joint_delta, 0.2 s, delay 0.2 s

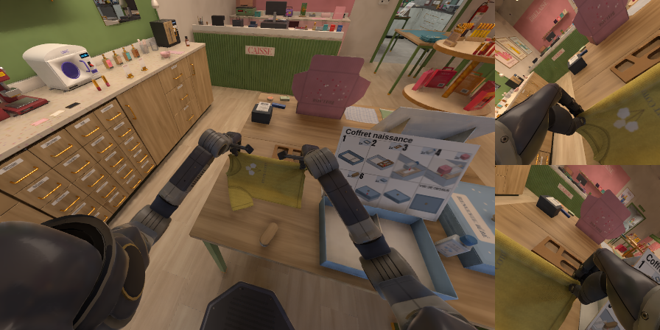R joints 18 44 -53 91 3 -77 41, 608 -83 125, 24 -1 -97, 97 -2 24, 0, tips 16 32 124, 21 46 124, 3 44 124, -12 47 122, -28 49 109. L joints 38 43 -54 94 17 -70 25, 613 196 125, 24 0 -97, -97 2 -24, 0, tips 15 -35 125, 21 -50 126, 7 -50 126, -12 -47 122, -28 -49 109. Torso joints 581. Base. Head 14 48. Camera 111 20 621, 65 17 -74, 25 -97 0

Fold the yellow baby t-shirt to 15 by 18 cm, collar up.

R505496500511498505496500t504533485i497481490m502493496l500501500 L501501502507497500500500t505462481i498523489m498512494r500500500l500499500 B500500500
